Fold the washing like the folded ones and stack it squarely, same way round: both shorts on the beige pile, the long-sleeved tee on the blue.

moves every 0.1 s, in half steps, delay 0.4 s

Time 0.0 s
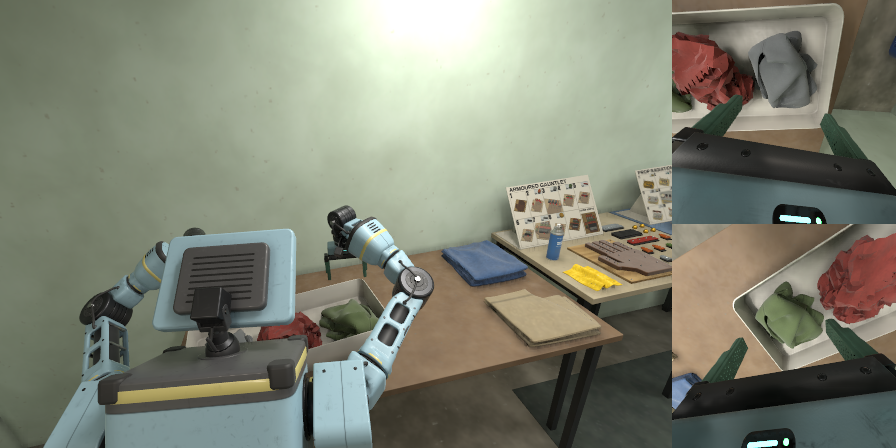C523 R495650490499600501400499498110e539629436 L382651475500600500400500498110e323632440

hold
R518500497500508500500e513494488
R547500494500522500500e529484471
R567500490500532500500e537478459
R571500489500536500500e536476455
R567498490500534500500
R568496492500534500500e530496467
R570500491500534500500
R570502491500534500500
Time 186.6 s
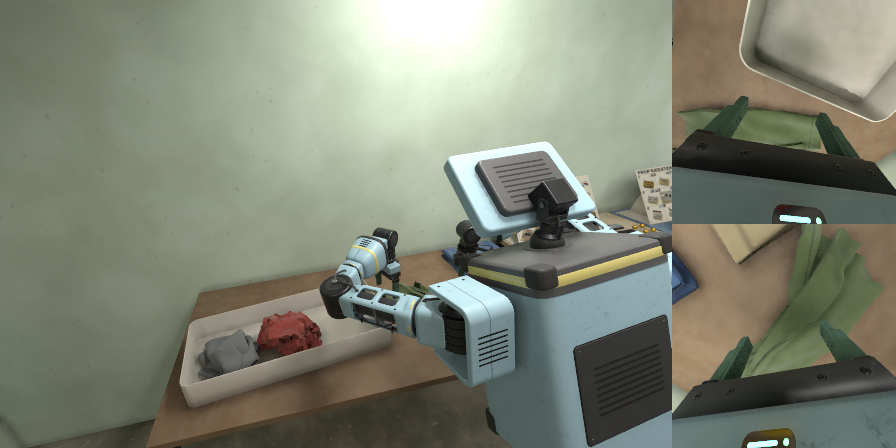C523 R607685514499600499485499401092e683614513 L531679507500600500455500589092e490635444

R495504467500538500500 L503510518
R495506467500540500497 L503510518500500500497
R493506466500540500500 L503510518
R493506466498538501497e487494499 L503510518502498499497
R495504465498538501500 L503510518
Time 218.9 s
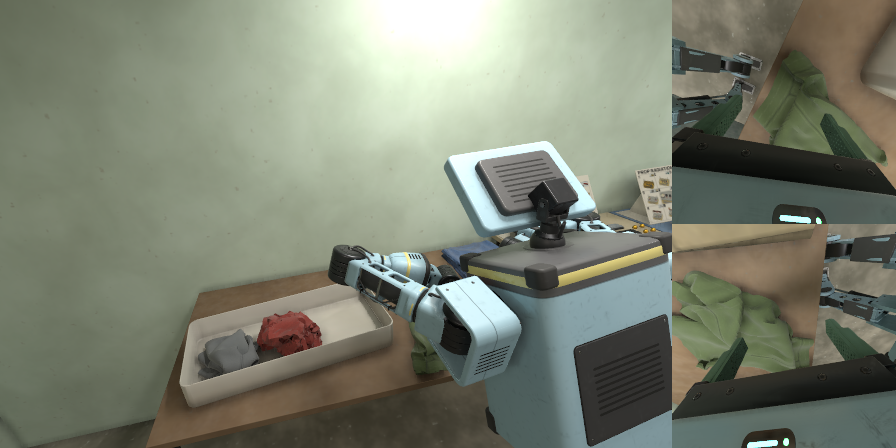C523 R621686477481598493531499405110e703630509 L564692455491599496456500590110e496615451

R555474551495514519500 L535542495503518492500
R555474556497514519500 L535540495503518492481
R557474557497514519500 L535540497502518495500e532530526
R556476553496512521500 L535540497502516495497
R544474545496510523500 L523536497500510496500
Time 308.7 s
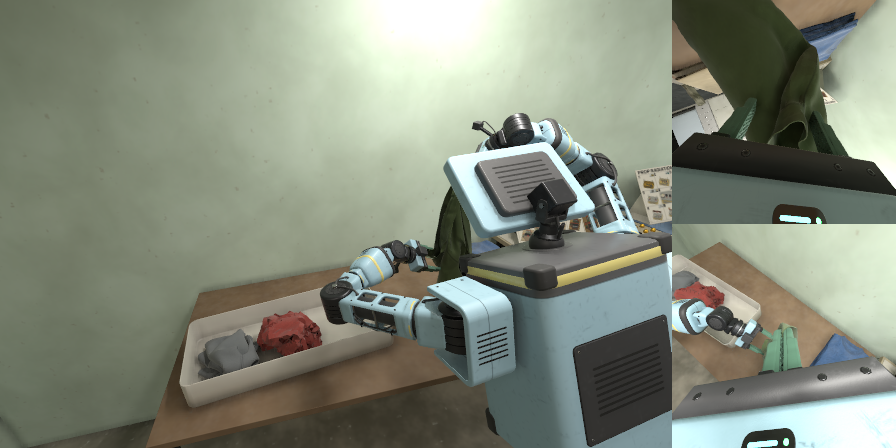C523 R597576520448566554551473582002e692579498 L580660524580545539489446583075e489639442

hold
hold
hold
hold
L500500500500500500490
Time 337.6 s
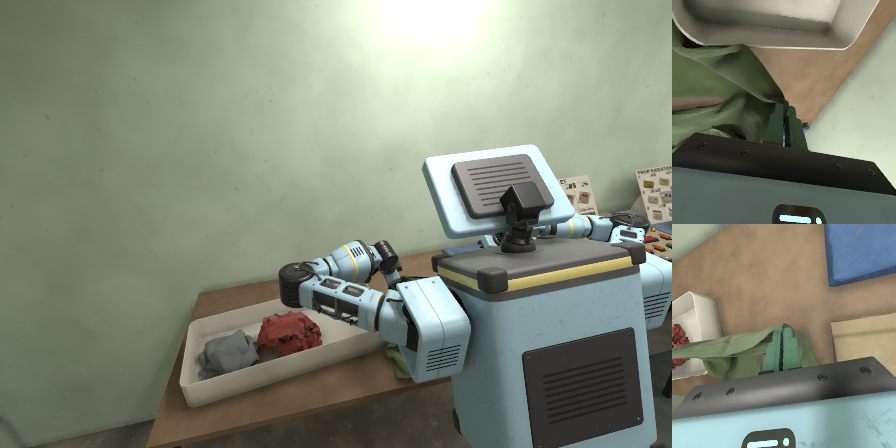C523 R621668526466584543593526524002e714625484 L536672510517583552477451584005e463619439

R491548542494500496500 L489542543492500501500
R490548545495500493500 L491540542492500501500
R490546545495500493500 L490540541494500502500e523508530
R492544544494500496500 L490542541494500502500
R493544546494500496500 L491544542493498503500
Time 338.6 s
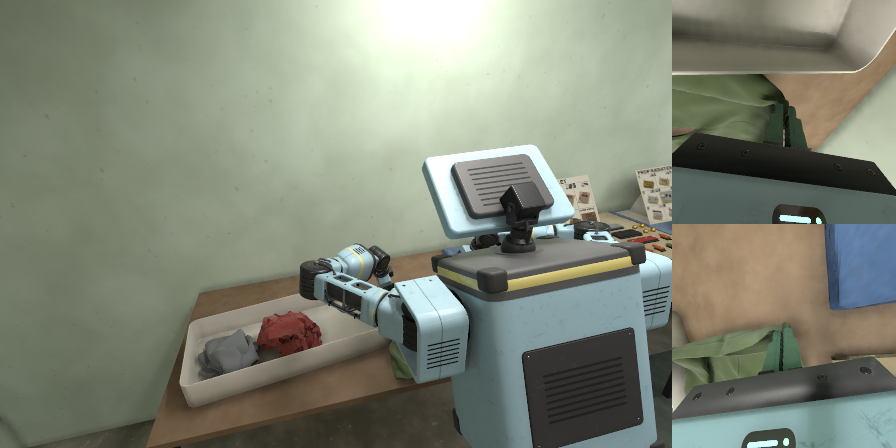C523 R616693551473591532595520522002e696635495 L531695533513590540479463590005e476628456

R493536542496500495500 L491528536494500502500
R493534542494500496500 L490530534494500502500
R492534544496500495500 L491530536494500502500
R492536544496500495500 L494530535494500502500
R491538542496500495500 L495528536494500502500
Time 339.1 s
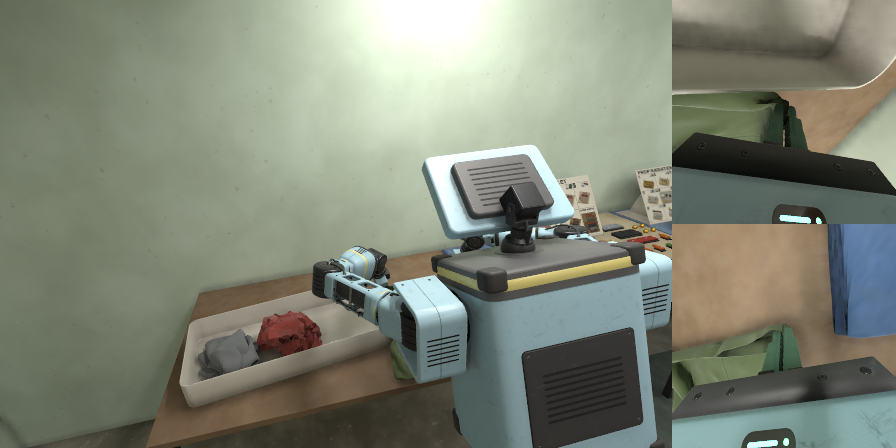C523 R614705563478593528596517521002e683639499 L529705544512593535480468592005e484633463

R494534539496500495500 L493528535494500502500
R497522525 L496518521
hold
hold
L498498501
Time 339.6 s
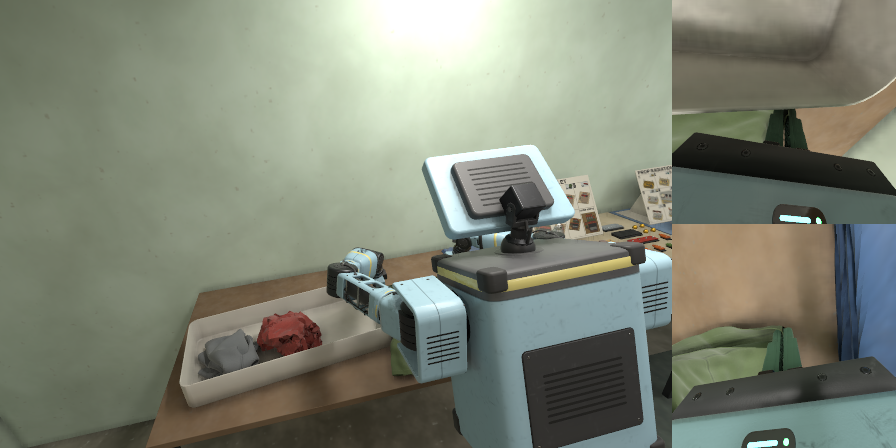C523 R612715574481596522597514520002e665645501 L527713553510595529481473594005e496640470

hold
hold
hold
hold
hold
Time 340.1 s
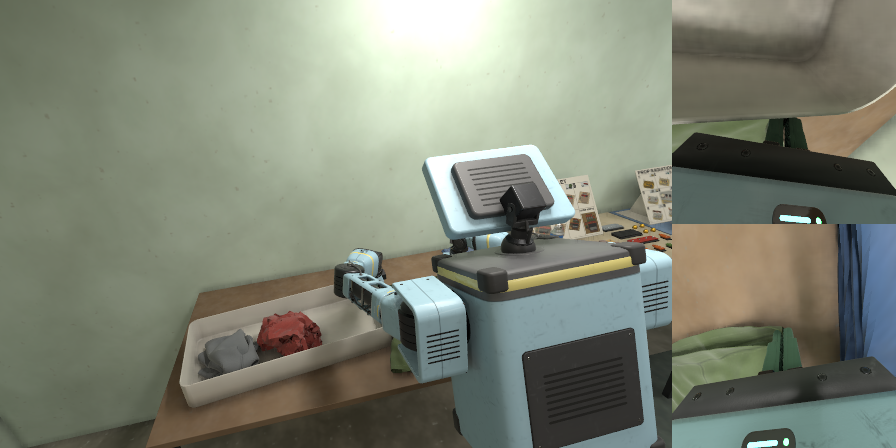C523 R612716576482596522597514520002e663645501 L527715555510595529481474594005e497640470

hold
R499500503500500500515 L499498503500500500505
R499498503500500500511 L500498504500500500515
R499498503 L500498506
R501498502500500500505 L500500504500500500510
R501498502
R501494502 L501494504500500500505
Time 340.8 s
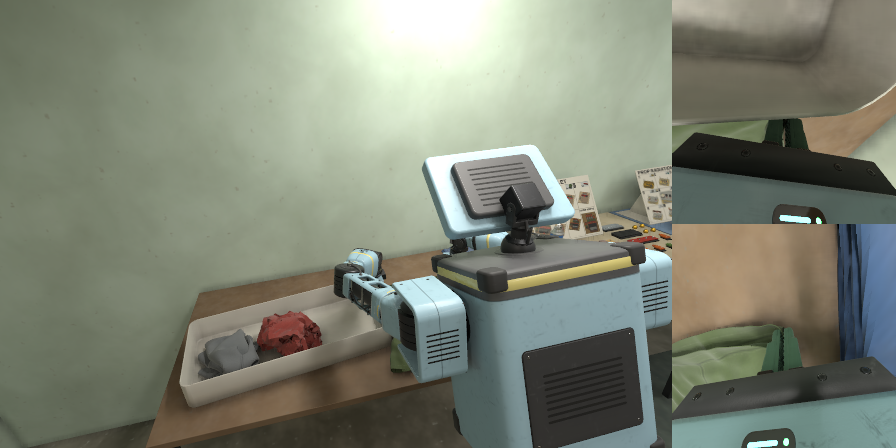C523 R612716577482596522597514520017e663645501 L526715555510595529481474594016e497640470

R500470504 L502468510e505478507
R499446507500500500505 L503442514500500500505
R499430507 L503430514
R500436500500504500509 L506438510498502501507
R509444479496514500500e538462504 L518446501502512506500
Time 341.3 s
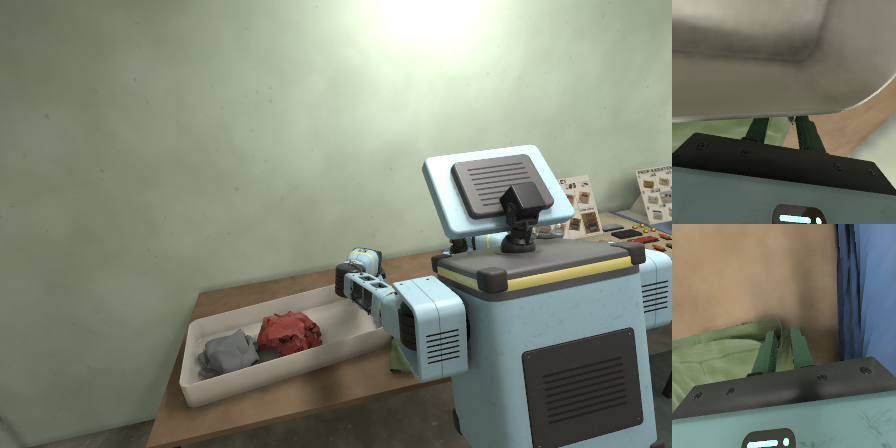C523 R612715577482596522597514520020e663644502 L526714557510595529481474595035e498639471

R519458451491526499509 L532458487504524509506
R524464436489532500500 L539464480505530513500
R523464435489532500509 L542464481505530513507
R524464436488532498500 L542466481504530511500e500468500
R526464436488534498509 L541466479503530512507
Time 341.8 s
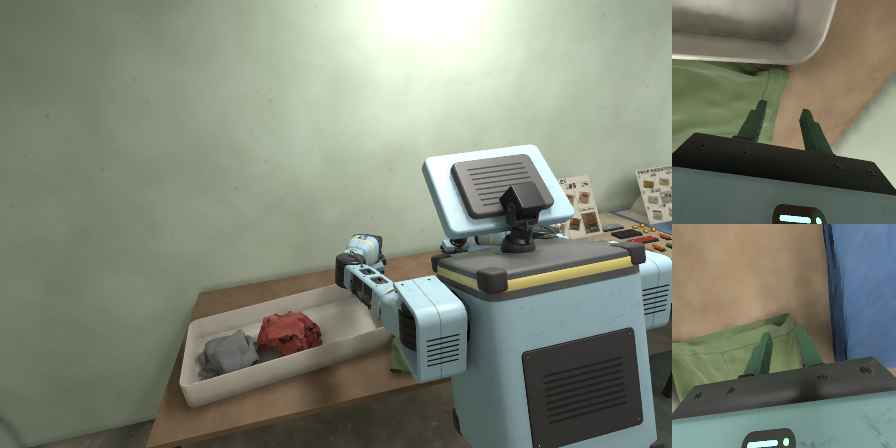C523 R613699575484596522598514513041e671635503 L529698559509595529487472595053e497630472

R525464434489534500500 L541464479503530514500
R526468431489532500509 L541468479505530513507
R525464434488532498500e538476487 L541466479504530511500
R524464436488532498510 L540464482504530511506
R522466437487532499500 L540464482504532511500
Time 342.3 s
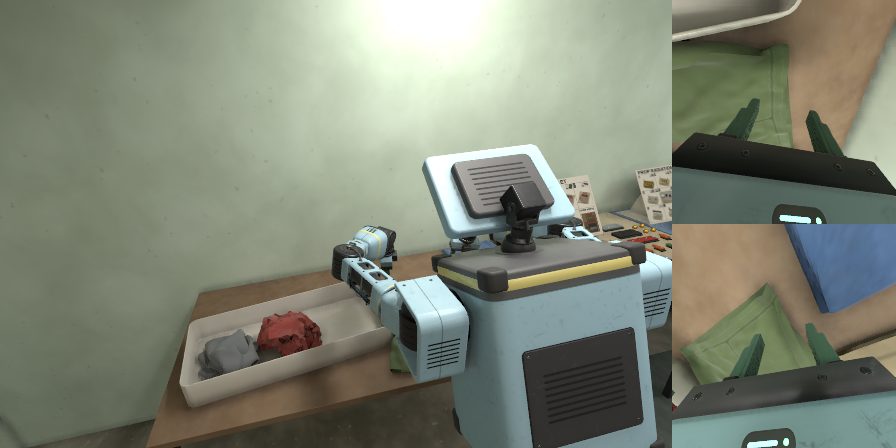C523 R619689558490598517597513482062e686629499 L540688553506595531517468593067e497623472

R523470435487534501504 L538468482505530513505
R520472432491534499500 L529470486505530513500
R517476431493536499505e531482485 L520474492503528514505
R515476429494536500500 L515476494503528514500e507478501
R514478428494536500505 L513476495505528513505
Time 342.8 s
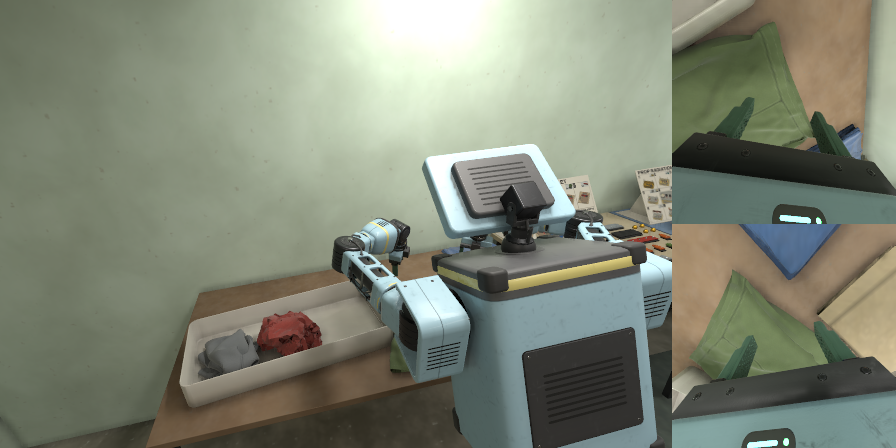C523 R626680540495599510588509453085e696624495 L551679548505594534547468582085e499616472

R512476428496536500500 L513474495505528513500
R511480426493536499505 L512480493503528514505
R511478426493534499500 L513478495505528513500
R512476428494534500505 L513476495505528513505
R514474428496536500500e521482483 L513476495505528513500
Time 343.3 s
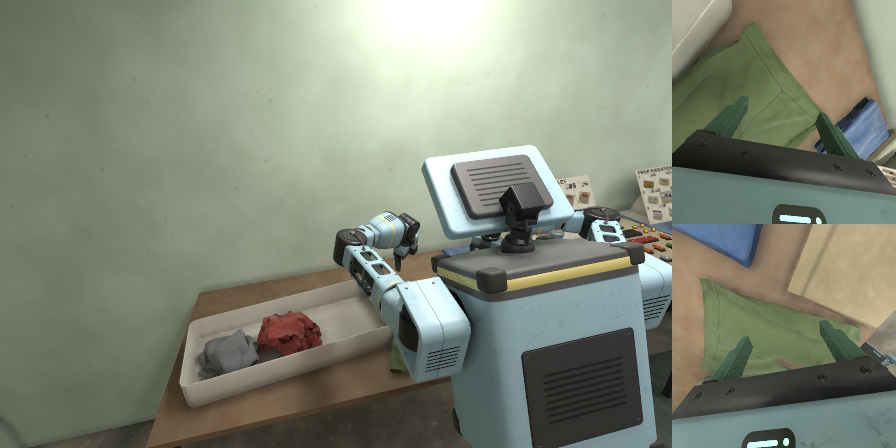C523 R630673521497600506567506426095e704620491 L556671546502593538570472565095e500611472

R514474428494536500505 L515476494505528513505
R514476428493536499500 L512476493505528513500
R515480431493534499500 L510482494505526513500
R509486458496520500500 L506488498503516507500
L504496499
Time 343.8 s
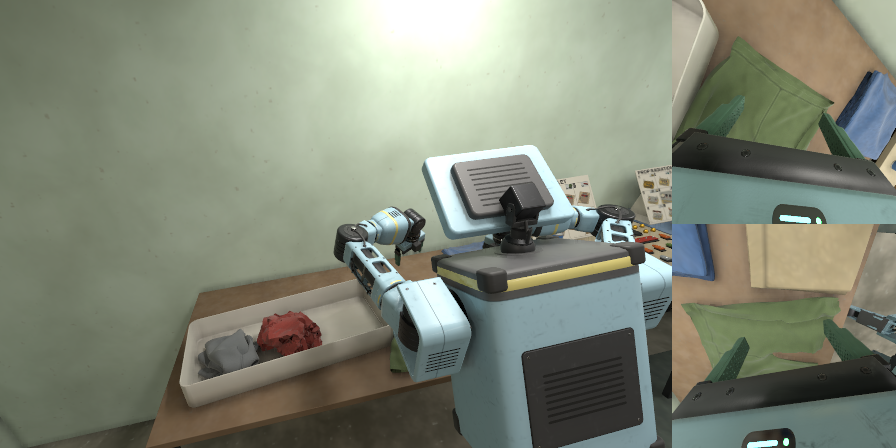C523 R633666502499600503539503408110e710616486 L560665544501591541588479543110e501607472

R500500500
R499500503500500500500 L498500501500500500500
hold
R497502499500502500500 L501502502500500500497
R484512491500514500500 L502514510497502503500
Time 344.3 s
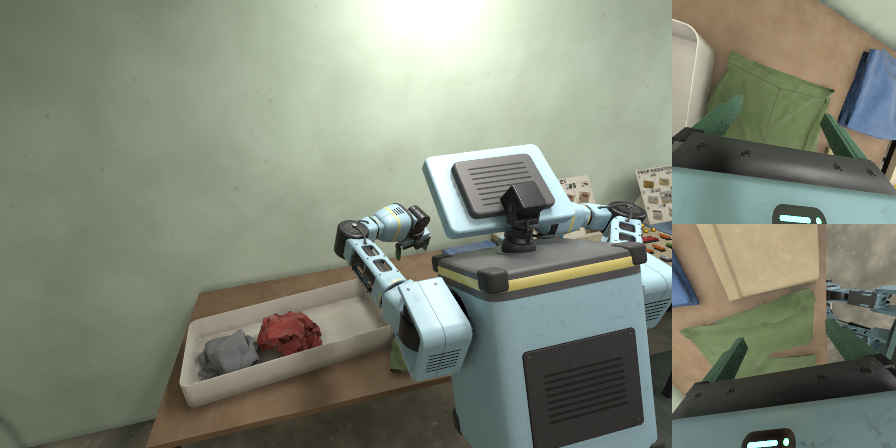C523 R636663490500600499521499402110e712615485 L562662543501590544595485529110e501605472

R468522485500528500500 L502528516493504505495
R458528482500534500500e462498528 L502536521493506505500
R458528480500536500500 L503536523493506505497e525516514
R461526479500536500500 L502534521493506505500
R462524481500536500500 L504530520493506505497
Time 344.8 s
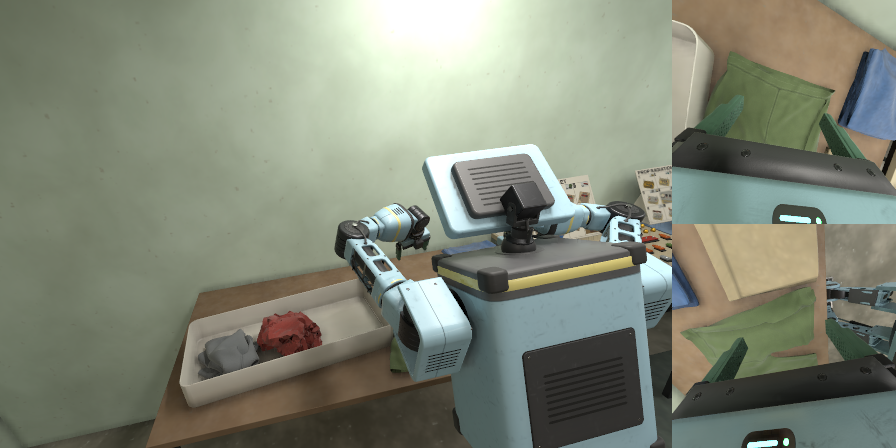C523 R633665489500600499514500401110e709615487 L562664544500591542595487528103e503607473

R462528481498536501500 L504538520493504505500
R459528480501536502500 L505536522493504505496
R458526480501534502500 L503534518493506505500
R459526480500534500500 L502532516493506505497
R459528480500536500500 L501534519493504505500
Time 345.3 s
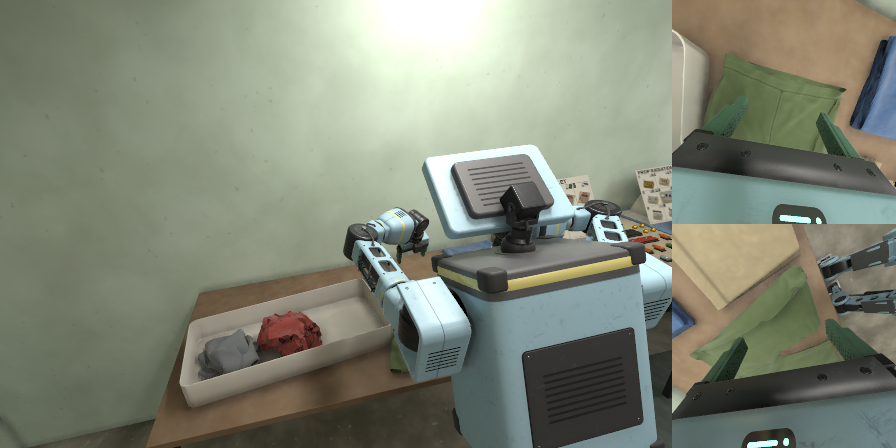C523 R622672484500600500481499402110e698616494 L563673550498593536597493523097e511613477

R460530482500536500500 L501536519495504504500
R462532485500536500500 L502532514497504503500
R462534485500536500500e455514512 L501528508
R462534485501536502500 L502526506
R462534485501534502500 L502528506500500500503
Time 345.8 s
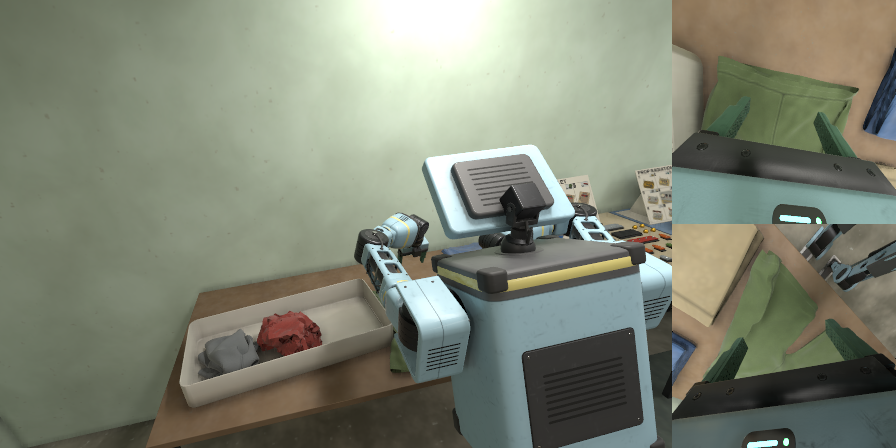C523 R611679479500600500450500414110e684620500 L564683555496595530598498519090e519620480

R464536484498534501500 L503532507500500500500
R462532487500536500500 L504526509502500499495
R462534487500536500500 L505526507
R462534487501536502500 L502528506500500500495
R462536487501534502500e456524503 L502528506
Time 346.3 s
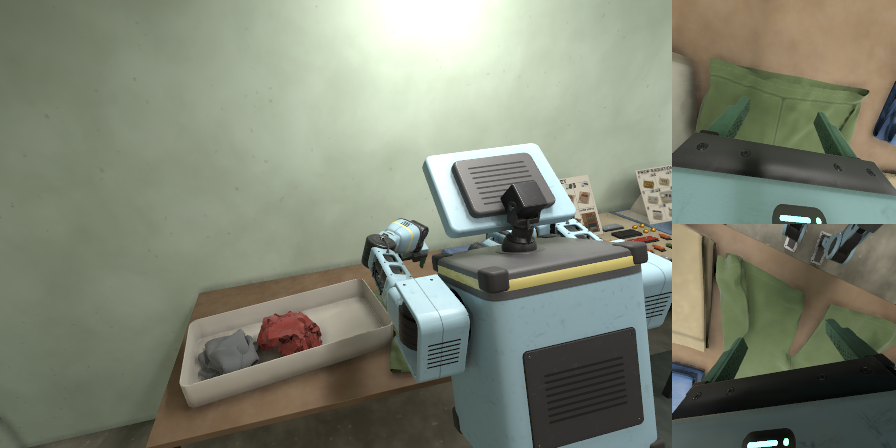C523 R601689475499600500424500435110e671625503 L564691557495596529598500518093e523625480

R462534487500534500500 L503526507e514512503
R462534487500536500500 L503528507
R465530488501534502500 L501520508
R479522491500520500500 L503518501500500500503
R493508499500506500500 L501504502
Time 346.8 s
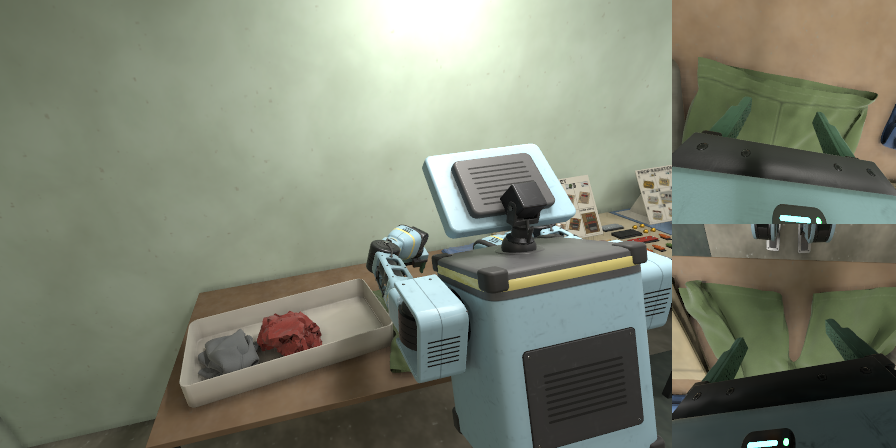C523 R591698472500600500407500463110e659633503 L565698559495596529598499518086e527630481

L500498500500500500496
hold
hold
hold
hold
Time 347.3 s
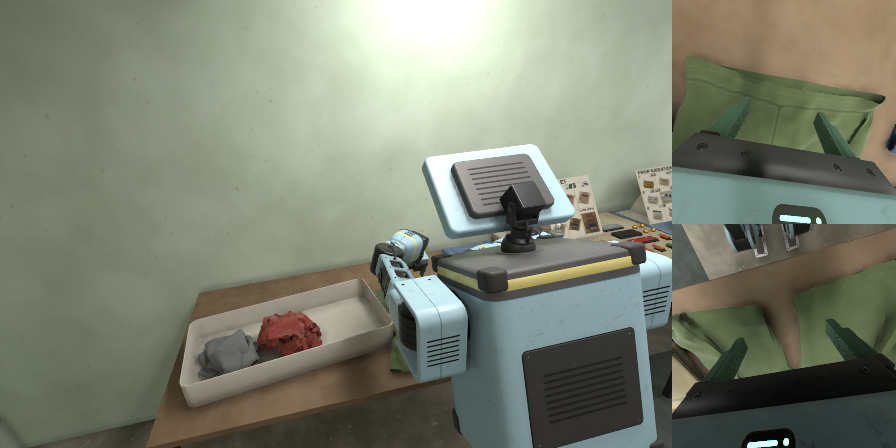C523 R585703470500600501402500482110e654636503 L565702561495595529598499518088e529631481

hold
R499500503
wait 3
R504522499 L499526507500498500503
R507544497 L498550512500498500495
R508558499 L500564511500500500500
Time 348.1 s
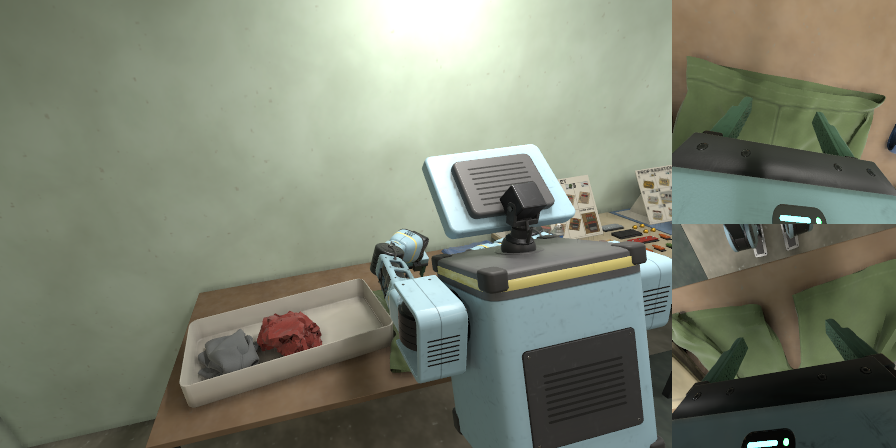C523 R585703470499600500402500482110e654636503 L565702560495596529598499518085e529631481

R506556500 L500554511
R504548499 L500546506
R502538499 L499534503
R500532500e497514497 L498530501
R499530498 L498530501
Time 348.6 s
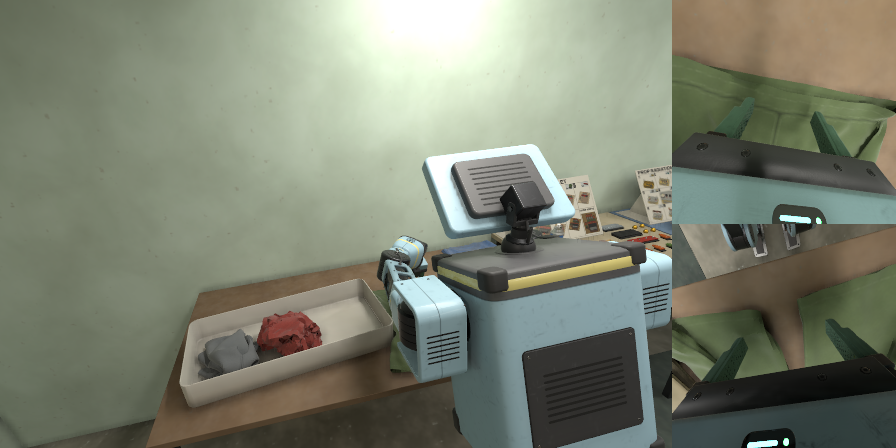C523 R586714470500600500402500482110e655643502 L565713563495596529598499518080e536640480

R500520500 L500518500
hold
L500506500
hold
hold
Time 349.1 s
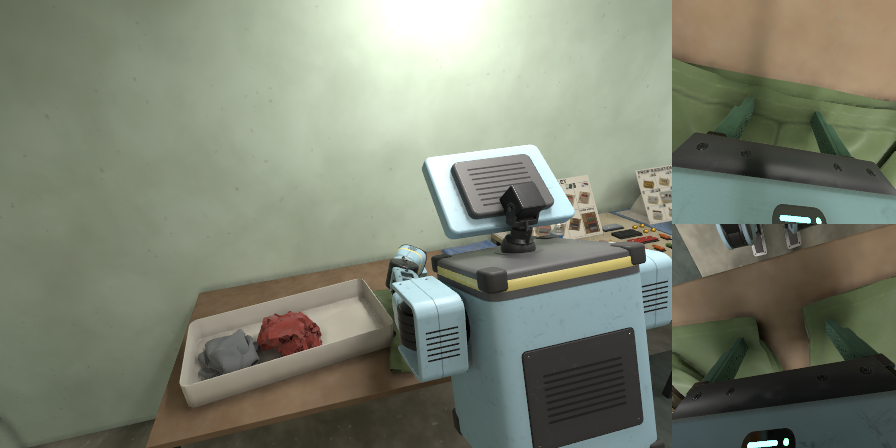C523 R586722470500600501402500482110e654647501 L565720563495595529598499518080e541645479

R500504500499500503490 L500504500500500500493
hold
hold
R498504501500500500500
R498504501500500500491 L500504500499500498493
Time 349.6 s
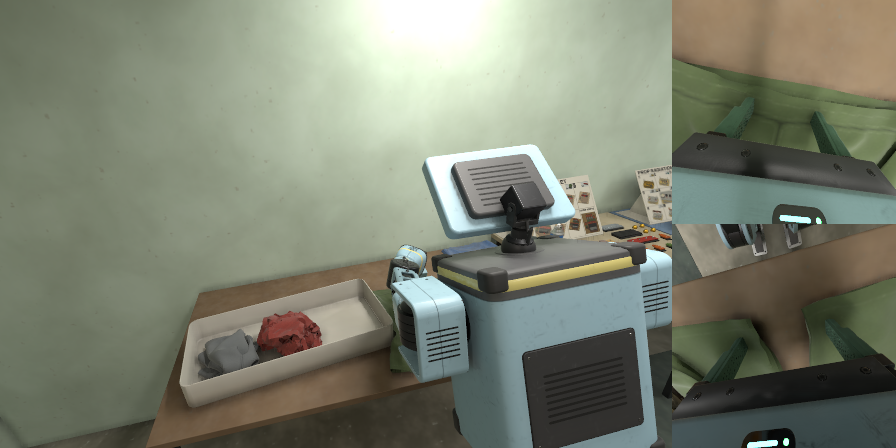C523 R586722470500600501402500482107e654647501 L565721563495595530598500518076e541645479

hold
hold
hold
R500504500499500503490 L500506500500500500493
hold
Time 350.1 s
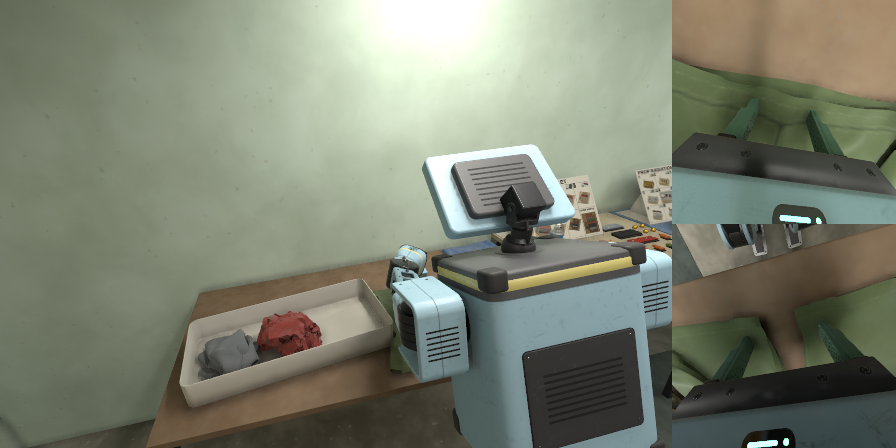C523 R586722470500600501402500482092e654647501 L565721563495595530598499518067e541645479

hold
hold
R500504500500500500491 L500504500500500500493
hold
hold
hold
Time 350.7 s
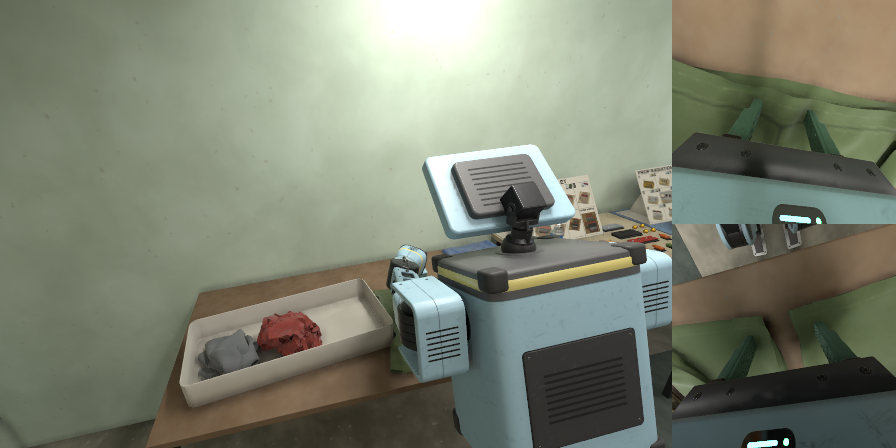C523 R587722470500600500402500482082e655647501 L565721563495595530598500518060e541645479

R498504501499500503490 L499506498497500499493
hold
hold
L500504500500500500500
R500504500500500500490 L500504500500500500493
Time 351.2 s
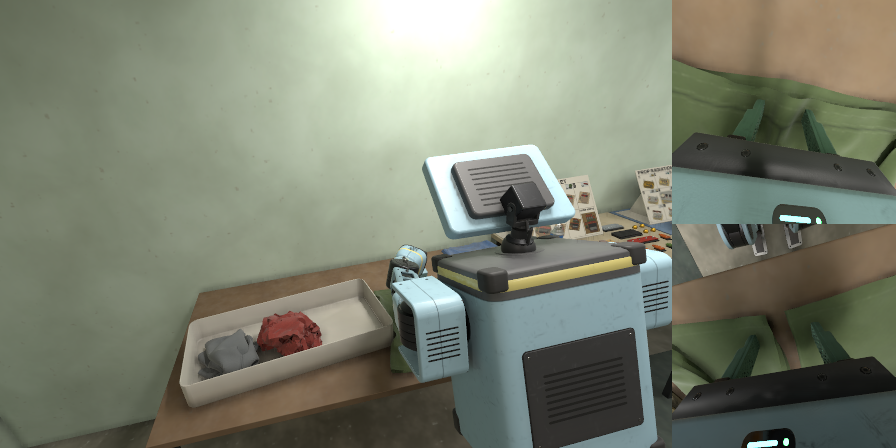C523 R587722470500600501402500482064e655647501 L565721563495595529598500518047e541646479

R500504500500500500490
hold
hold
R500504500499500503492 L499506498500500500493
hold
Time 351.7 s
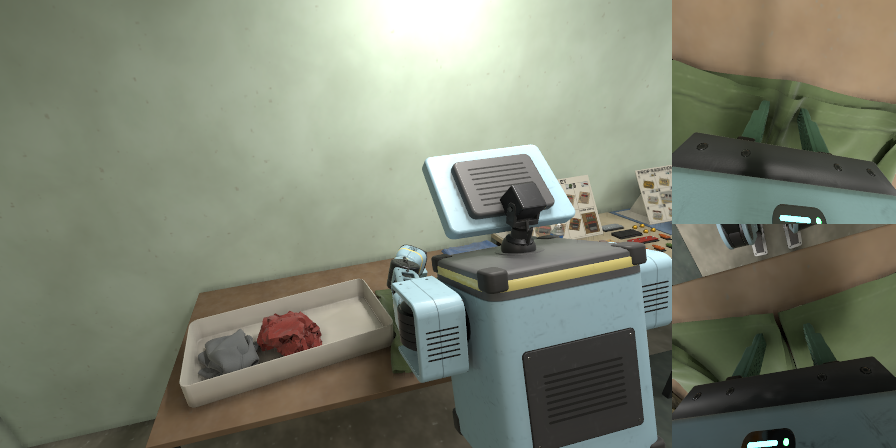C523 R587722470500600501402500482054e654647501 L565721563495595529598500518041e541646479

hold
R497504499
R497504499500500500490 L500504500499500498493
hold
hold
hold
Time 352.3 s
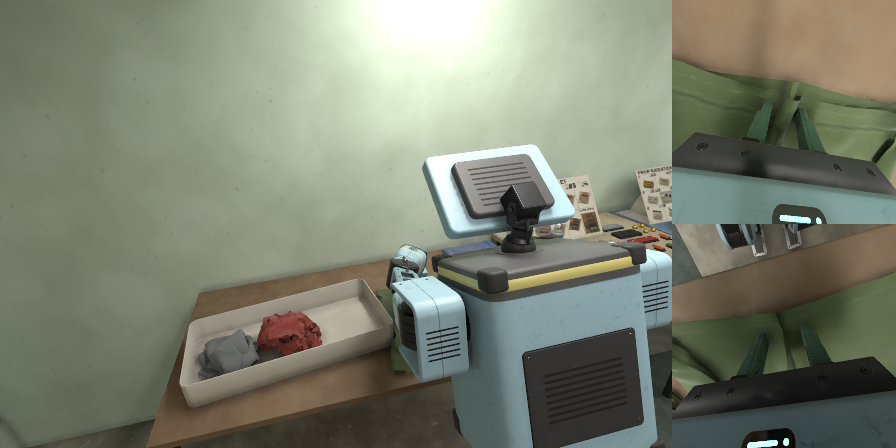C523 R587722470500600500402500482047e655647501 L565721563495595530598500518034e540645479

R500504500501500502490 L499506498498500501493
hold
hold
hold
R498504501498500501490 L500504500500498500492
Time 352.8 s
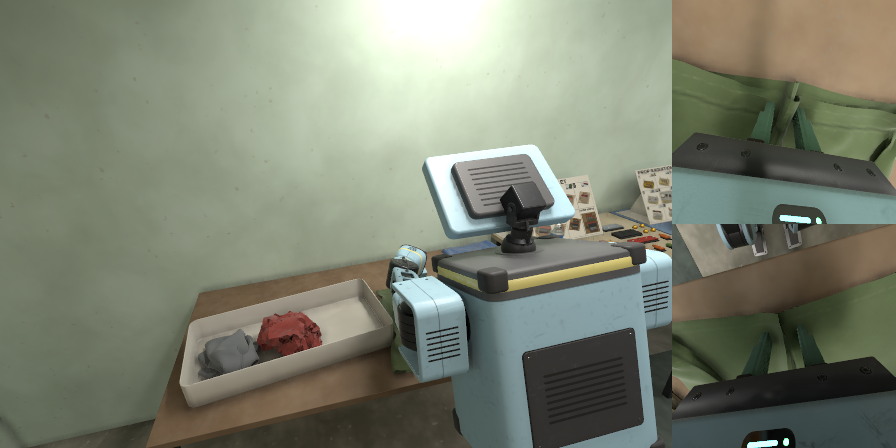C523 R587722470500600501402500482031e654647500 L565721563495595530598499518022e541646479

hold
hold
R500504500
R500504500500500500491 L500506500500500500495
hold
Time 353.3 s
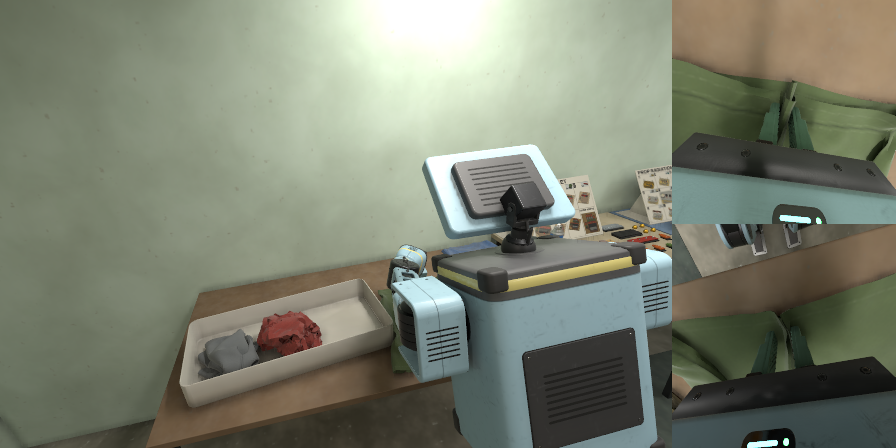C523 R586722470500600501402500482018e655647501 L565721563495595529598500518014e541646479

hold
R500506500500500500495 L500506500499500498495
R500506500500500500495 L499506498499500498495
R501506502
hold
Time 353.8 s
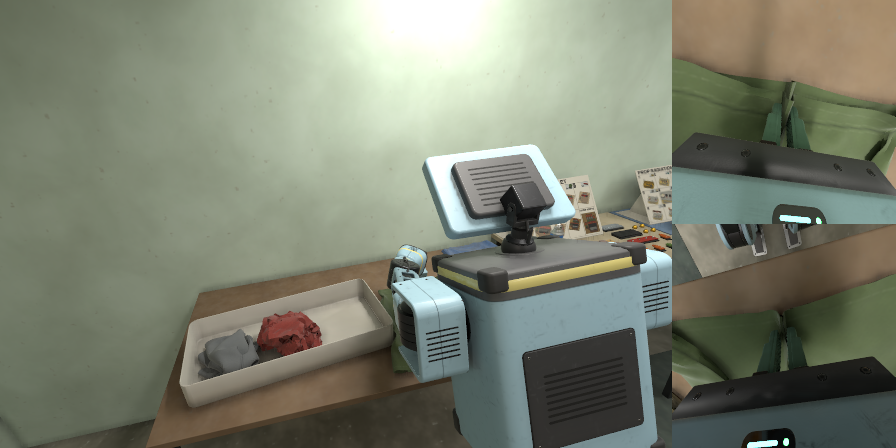C523 R586722470500600501402500482011e655647500 L565720563495595530598500518009e541646479

hold
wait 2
R502478499 L502478499
R502448499 L501450497501500497500e457458511
R502432499 L502432499503500497500
R501430497e504454509 L501430497503502497500
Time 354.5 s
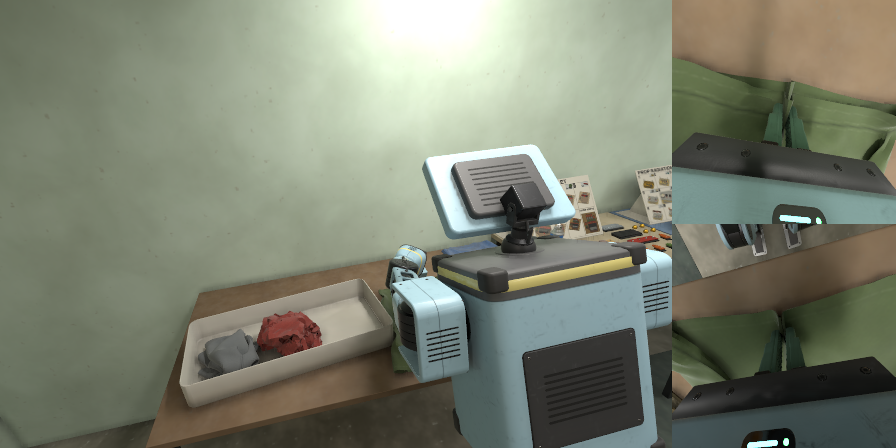C523 R586722469500600501402500481008e654647501 L565720563495595530598499518007e540645479

R503430497 L503430497503502497500
R502430499 L501430497503500497500
R502432499 L501432497501500497500
R502432499 L502434499501500497500
R504430500 L502432499503500497500e480456499
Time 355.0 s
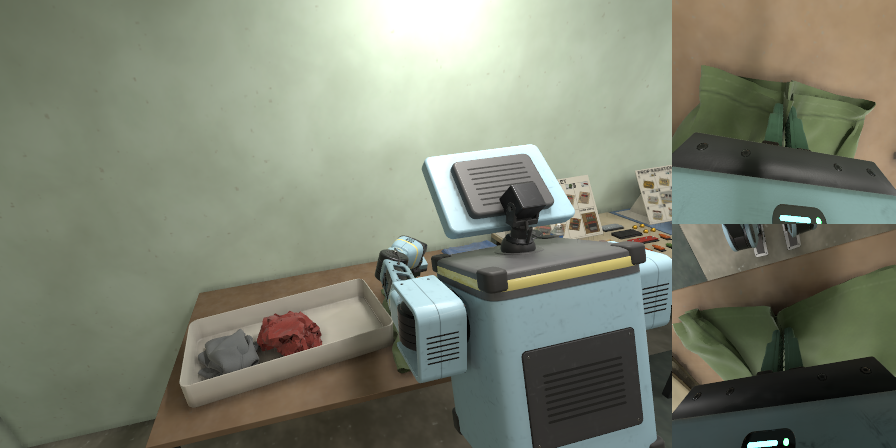C523 R587707469499600501402500482005e656638503 L566706563497595532598497517006e529634481

R506430500e508454503 L506432500503502497500
R518436501500498500500 L513436501504500494500
R530440505 L521440504505498491500
R537444507498496501500 L524446506505496491500
R538444508500496500500 L526442507505498491500
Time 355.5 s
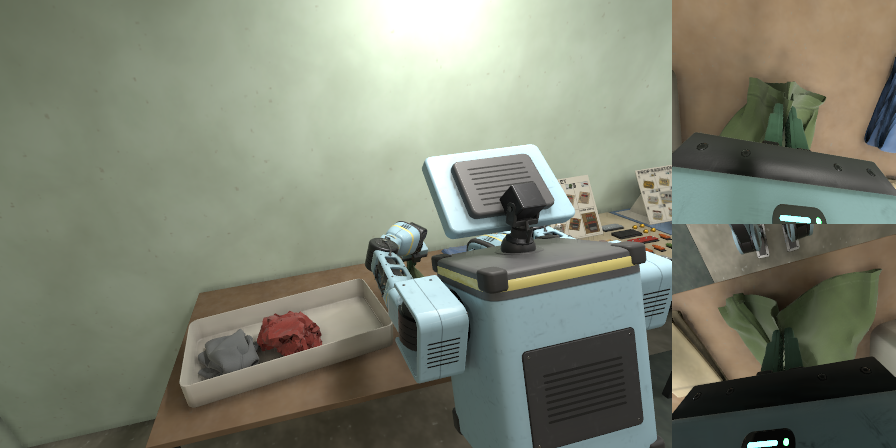C523 R588689469499600501402500482005e657627504 L566688562500594534598494517006e523622480

R540446508499494498500 L526442505505498491500
R540444508 L523440504505498491500
R538442508500496500500 L523440504505496491500e506470498
R538440508500496500500 L525442503505496491500
R538442508500496500500 L525442503505498491500
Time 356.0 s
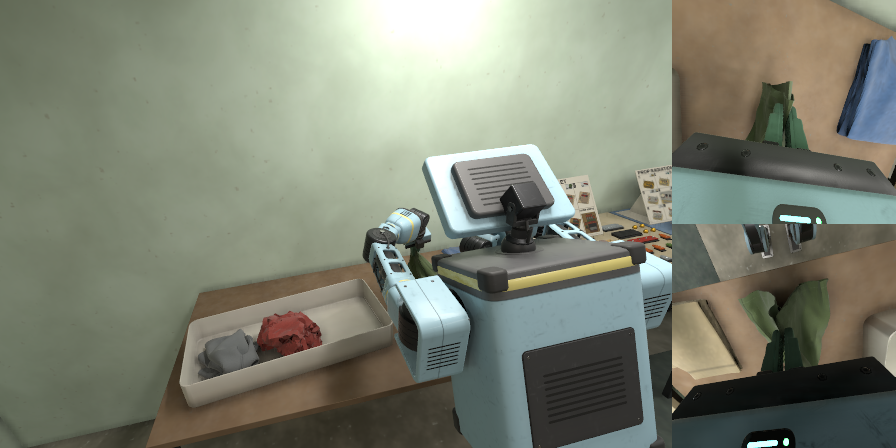C523 R596673471499600501402499479005e668618503 L572672563506592538597486518006e523616480

R538444508499496498500 L522440502505498491500
R537444507499494498500e541466484 L520442503505496491500
R537444507500494500500 L521446504505496491500
R548466513500492500500 L521470504504494490500
R558494520499488498500 L519494505502490488500
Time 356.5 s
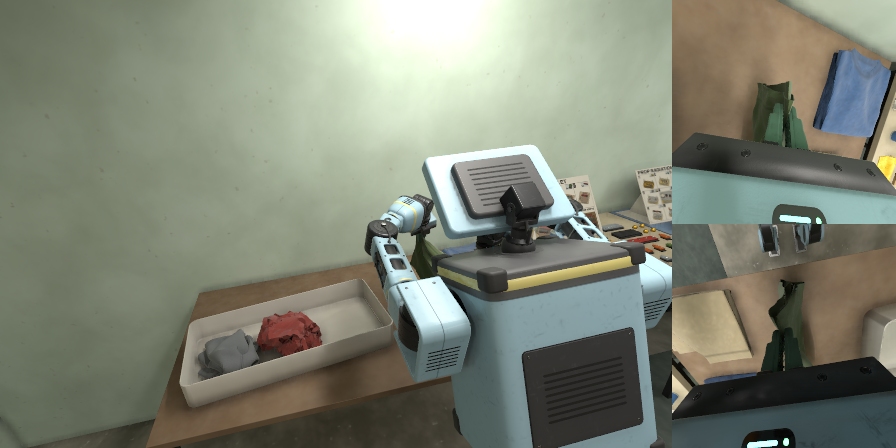C523 R607657473499600501403499475005e680610500 L578656564512590543595477520006e525609479

R561506523499486498500 L519506505500490489500
R563506522500486500500 L519506505500490489500e511500500
R565504521500486500500 L520506503500488489500
R565504521502486499500 L520504503500488489500
R561508523499486498500 L520512503500488489500
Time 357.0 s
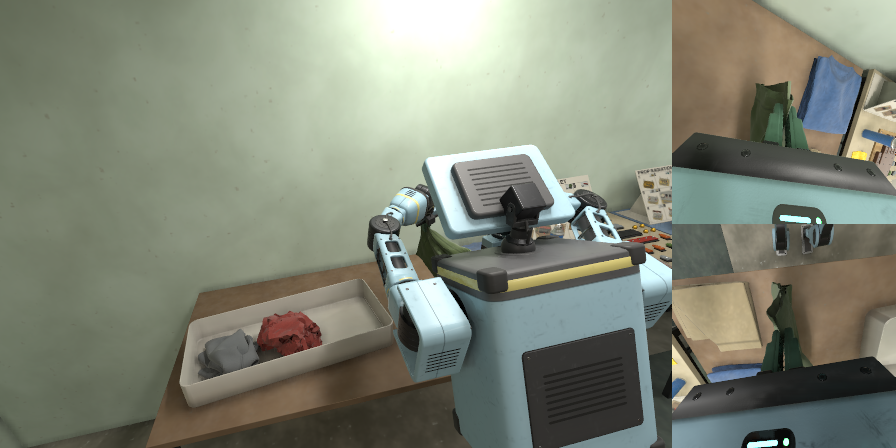C523 R619649476499600500406499467005e695609495 L584647565517587546591468525006e527607479

R557506524500486500500 L517504506500490489500
R536504516 L510502503500494494500
L503500501
hold
hold
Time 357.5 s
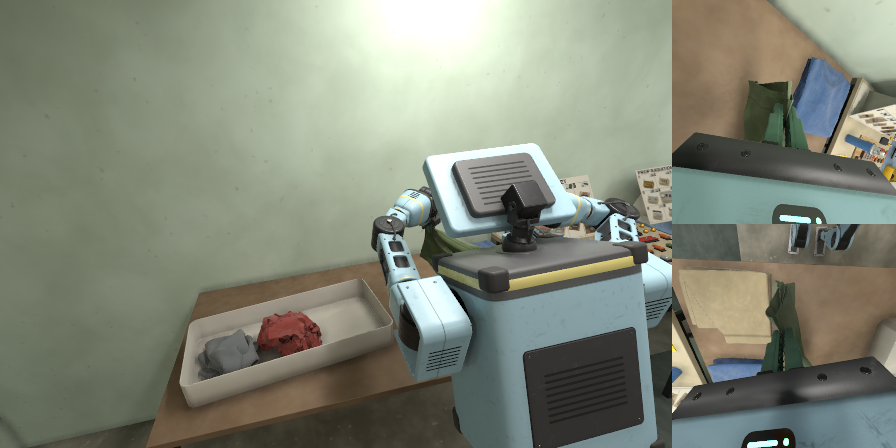C523 R636650482499600500411499455005e713615484 L589649566521585548585460535006e530608479

hold
hold
hold
hold
hold
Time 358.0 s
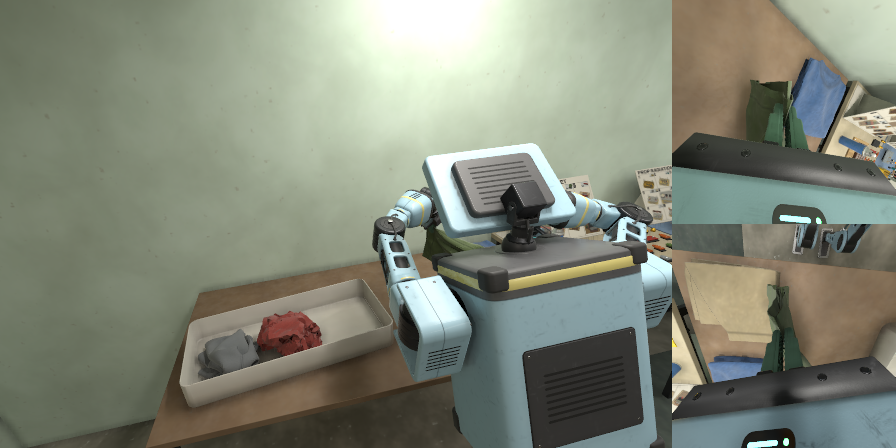C523 R639651484499600500412499453005e714615483 L590649566522585548583458536006e530608480

hold
hold
hold
hold
hold
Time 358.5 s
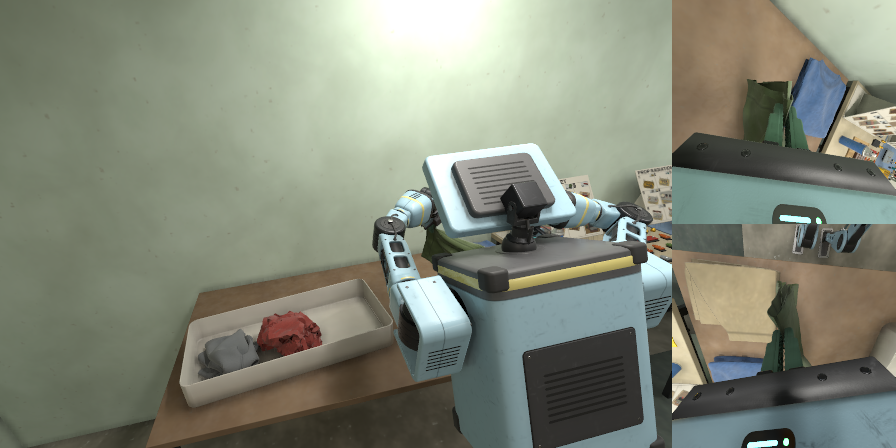C523 R639651484499600500412499453005e714615483 L590649566522585548583458536006e530608480

hold
hold
hold
hold
hold
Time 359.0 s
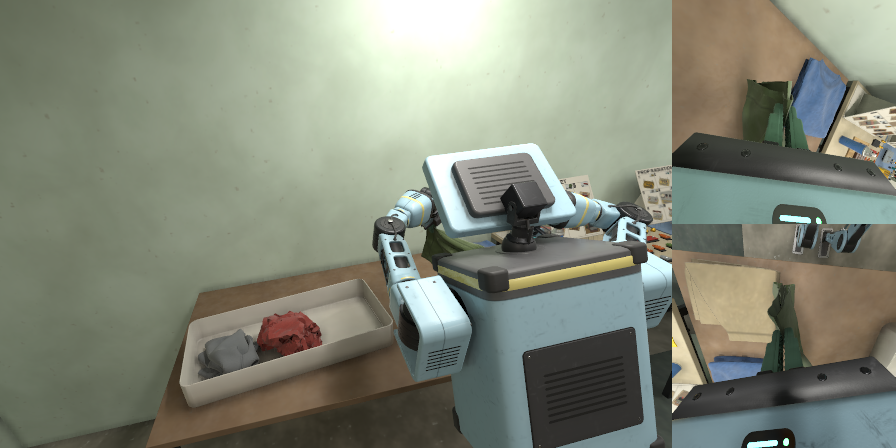C523 R639651484499600500412499453005e714615483 L590649566522585548583458536006e530608480

hold
hold
hold
hold
hold
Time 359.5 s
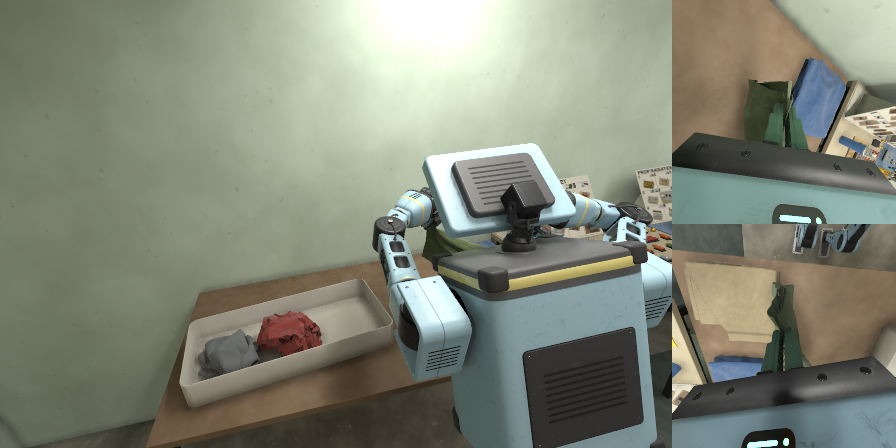C523 R639651484499600500412499453005e714615483 L590649566522585548583458536006e530608480

hold
hold
hold
hold
hold
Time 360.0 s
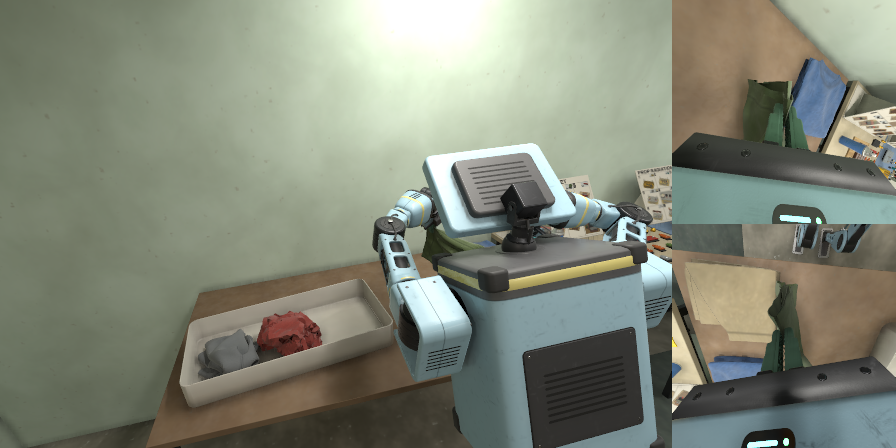C523 R639651484499600500412499453005e714615483 L590649566522585548583458536006e530608480

hold
hold
hold
hold
hold
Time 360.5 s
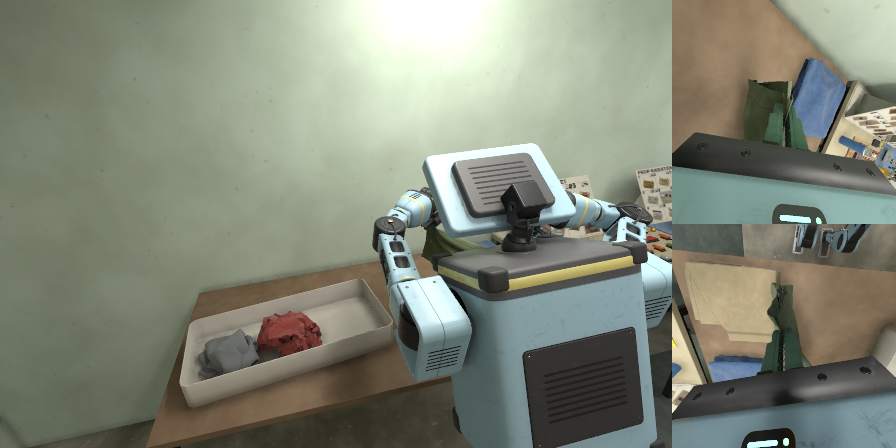C523 R639651484499600500412499453005e714615483 L590649566522585548583458536006e530608480

hold
hold
hold
hold
hold
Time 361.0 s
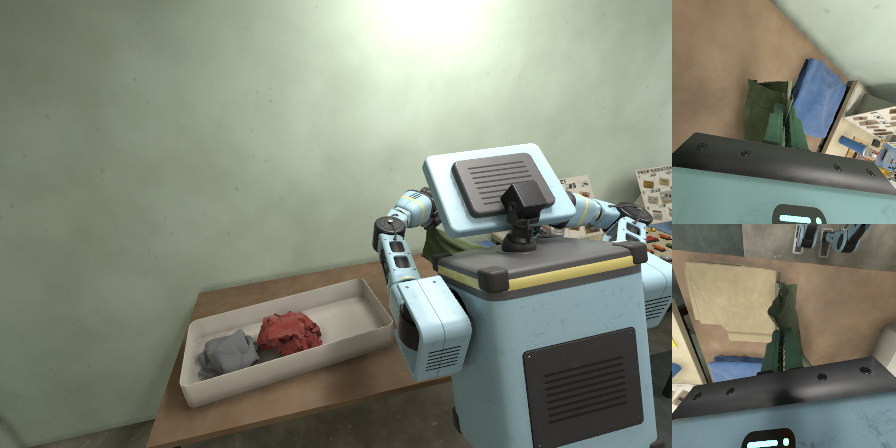C523 R639651484499600500412499453005e714615483 L590649566522585548583458536006e530608480

hold
hold
hold
R496520500 L497522499
R494540500 L495546498
